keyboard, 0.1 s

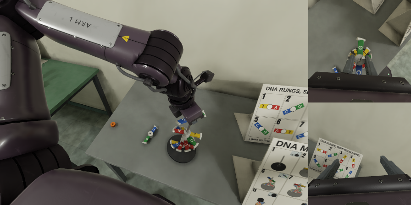R 798 165 37, 8 20 98, 90 -43 1, 110. L 131 358 262, 42 89 17, 36 0 -93, 27. Base. Head 26 47. Camera 620, 0 73 68, 100 0 0

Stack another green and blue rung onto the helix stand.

L> d1 f2 s1 x27
